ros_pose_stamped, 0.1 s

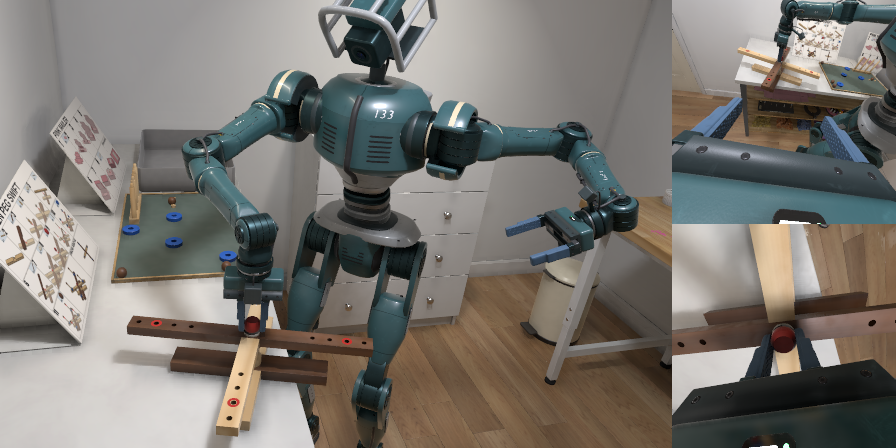R 524 -20 123, 0 0 -100, -49 87 0, 31. L 209 426 302, 49 -79 -37, -85 -53 0, 110. Base. Camera 1284 442 796, -83 -34 -44, -42 90 10
right_pose: {position: {x: 0.5236, y: -0.0204, z: 0.1235}, orientation: {x: -0.252, y: 0.968, z: -0.001, w: 0.002}}
right_gripper: {position: 0.0306}
left_pose: {position: {x: 0.2089, y: 0.4261, z: 0.3023}, orientation: {x: 0.725, y: -0.403, z: 0.489, w: 0.272}}
left_gripper: {position: 0.1100}
base: {forward: 0.0000, left: 0.0000, turn_left: 0.000}

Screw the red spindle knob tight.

right_pose: {position: {x: 0.5232, y: -0.0206, z: 0.1235}, orientation: {x: -0.107, y: 0.994, z: -0.001, w: 0.002}}
right_gripper: {position: 0.0000}
left_pose: {position: {x: 0.2092, y: 0.4258, z: 0.3024}, orientation: {x: 0.725, y: -0.403, z: 0.489, w: 0.271}}
base: {forward: 0.0002, left: 0.0001, turn_left: 0.000}
